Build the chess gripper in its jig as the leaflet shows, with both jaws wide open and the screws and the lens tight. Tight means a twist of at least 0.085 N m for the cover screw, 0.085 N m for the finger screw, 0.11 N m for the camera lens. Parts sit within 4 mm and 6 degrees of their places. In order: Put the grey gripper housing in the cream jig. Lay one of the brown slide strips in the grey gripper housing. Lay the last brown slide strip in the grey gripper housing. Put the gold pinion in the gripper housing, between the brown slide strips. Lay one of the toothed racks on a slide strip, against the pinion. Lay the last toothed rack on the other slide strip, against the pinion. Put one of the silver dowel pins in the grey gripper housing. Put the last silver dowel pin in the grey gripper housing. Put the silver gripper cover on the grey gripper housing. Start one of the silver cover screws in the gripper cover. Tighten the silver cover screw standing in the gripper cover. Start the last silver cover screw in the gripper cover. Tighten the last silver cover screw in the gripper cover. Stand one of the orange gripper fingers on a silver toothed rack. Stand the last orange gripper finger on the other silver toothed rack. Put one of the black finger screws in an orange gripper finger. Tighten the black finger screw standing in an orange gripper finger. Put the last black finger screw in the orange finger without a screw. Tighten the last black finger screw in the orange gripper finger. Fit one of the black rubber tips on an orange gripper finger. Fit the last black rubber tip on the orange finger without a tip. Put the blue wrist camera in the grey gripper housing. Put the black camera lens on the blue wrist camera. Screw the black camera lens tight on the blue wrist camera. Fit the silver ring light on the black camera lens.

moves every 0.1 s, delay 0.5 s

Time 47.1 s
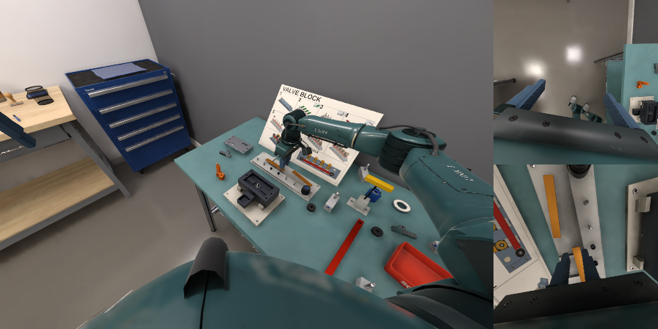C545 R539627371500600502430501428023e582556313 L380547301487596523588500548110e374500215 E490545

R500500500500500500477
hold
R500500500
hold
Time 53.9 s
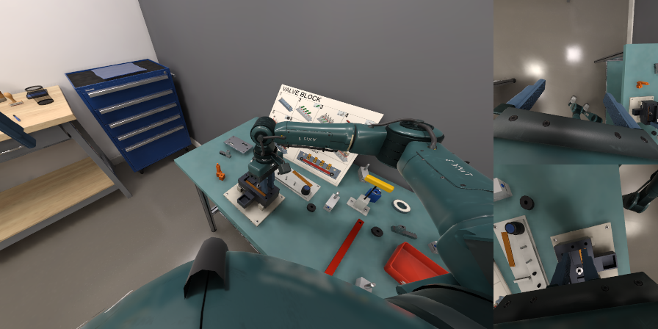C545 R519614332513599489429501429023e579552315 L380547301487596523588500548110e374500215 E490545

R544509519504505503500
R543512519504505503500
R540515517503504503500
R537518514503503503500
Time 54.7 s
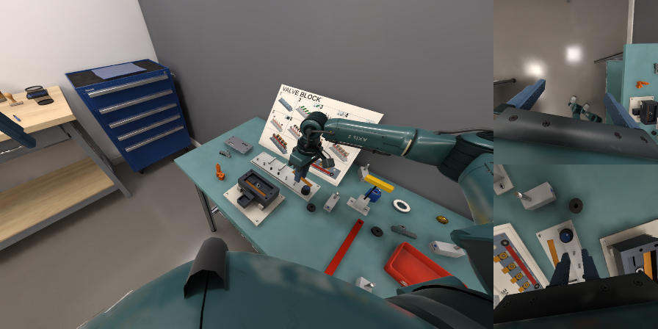C545 R551617346504600498421502438023e603550302 L380547301487596523588500548110e374500215 E490545

R502501501
hold
hold
hold
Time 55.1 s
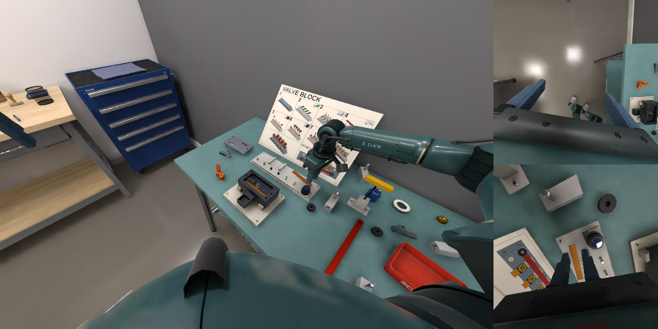C545 R563624350501600501419501441023e608552296 L380547301487596523588500548110e374500215 E490545

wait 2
R499503500
R499506500
R499511500
R499515501e496501504
R500516500e496501504
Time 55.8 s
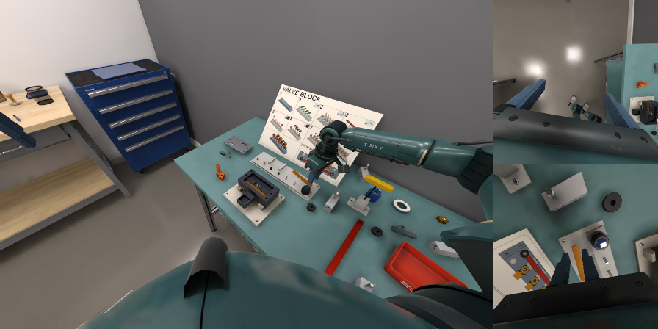C545 R564625351500600501419501442023e609552296 L380547301487596523588500548110e374500215 E490545

R500513501e497504502
R500509500
R500505500
R500503500
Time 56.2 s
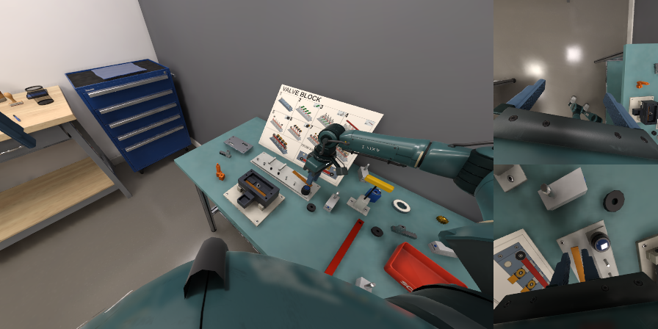C545 R564629351500600501419501442023e608553296 L380547301487596523588500548110e374500215 E490545

hold
hold
R500501500500500500477
hold
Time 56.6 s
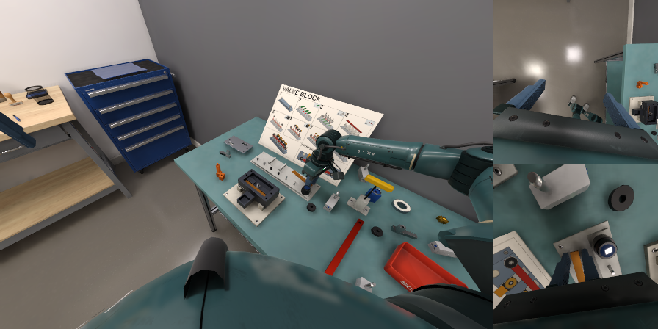C545 R564633351500600501419501442023e607554297 L380547301487596523588500548110e374500215 E490545

hold
hold
hold
hold
R500495500
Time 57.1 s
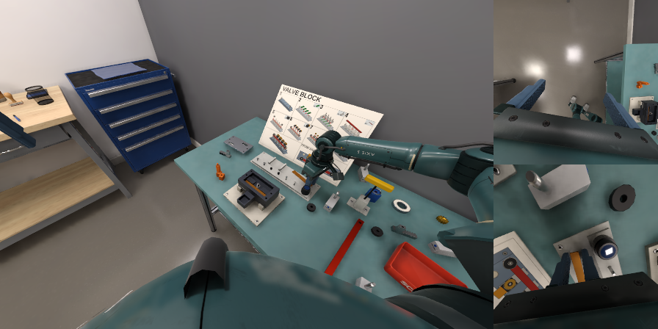C545 R564634351501600502419502442019e607555297 L380547301487596523588500548110e374500215 E490545

R500489500
R498480499500500499500
R493473497499499499500
R483469495498498498500
R474471491497497498500
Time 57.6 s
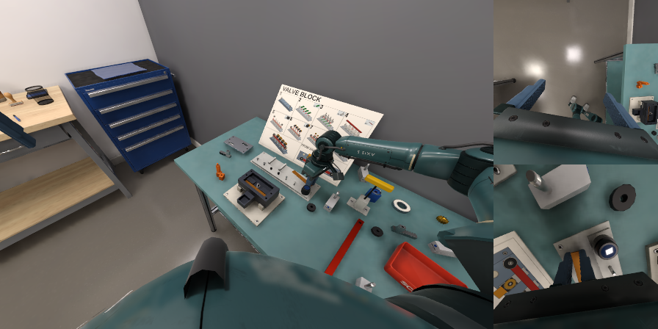C545 R564634351501600501419501442015e607554297 L380547301487596523588500548110e374500215 E490545

R468474489497496497500
R465477488497496497500
R463481488496495497500
R462483487496495497500
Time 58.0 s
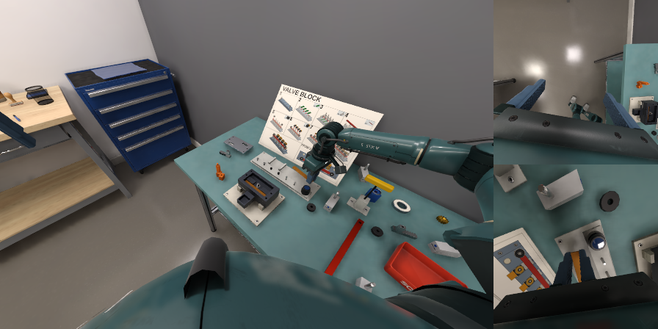C545 R562624350502600501419502441015e608552297 L380547301487596523588500548110e374500215 E490545

R461487488496495497500
R461490488496495497500
R463496488496496497500
R467501489496497497500
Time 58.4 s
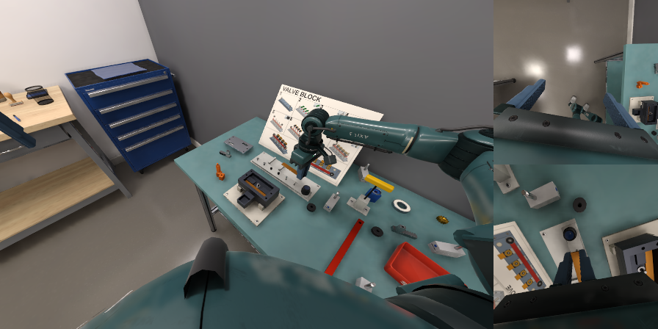C545 R550614346506600497422503437015e603549302 L380547301487596523588500548110e374500215 E490545

R475505492497497498500
R482508495
R491508497
R497507499
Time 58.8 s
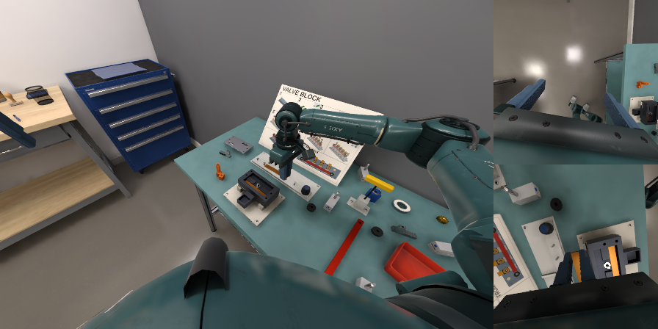C545 R531608340512599491428502431015e591549310 L380547301487596523588500548110e374500215 E490545

R500504500
R500502500499500500500
hold
hold
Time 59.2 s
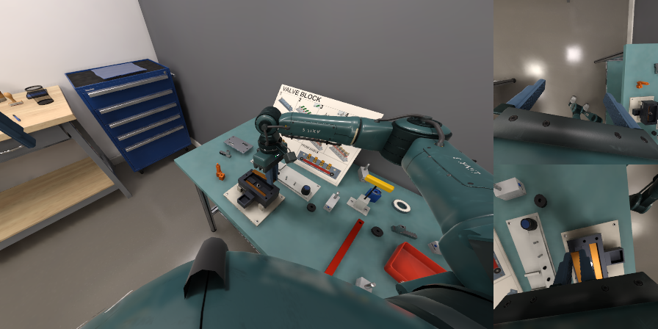C545 R521610337514598488431502428015e581550314 L380547301487596523588500548110e374500215 E490545

hold
hold
hold
hold
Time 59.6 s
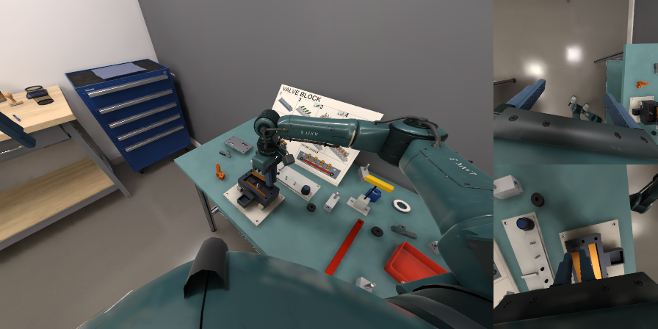C545 R521612337514598487430501428015e580551315 L380547301487596523588500548110e374500215 E490545

hold
R500501499
R500502498501500500500
R500504498
R499505498
R499505499
R500504501
R501504502
R500504502
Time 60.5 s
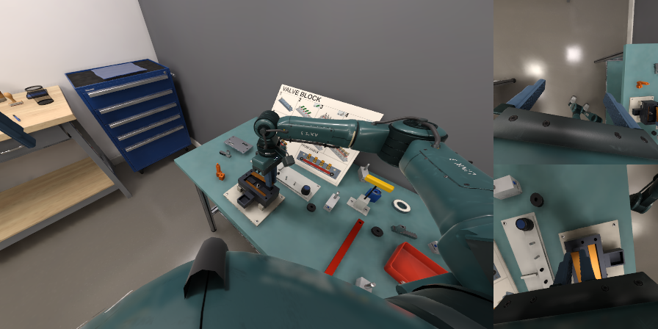C545 R521612336514598488430501428015e580552314 L380547301487596523588500548110e374500215 E490545

R500504501
R499505501
R499505501
R499504501
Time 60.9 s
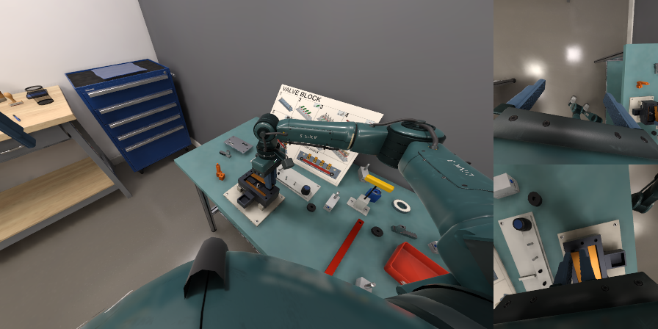C545 R521614336514598488430502428015e580552314 L380547301487596523588500548110e374500215 E490545

hold
hold
hold
hold
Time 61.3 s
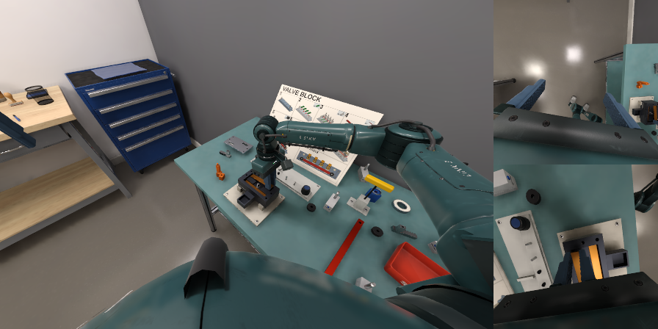C545 R521617337514598488430501428015e579553314 L380547301487596523588500548110e374500215 E490545

R500500500500500500515
R500500500500500500507
hold
hold
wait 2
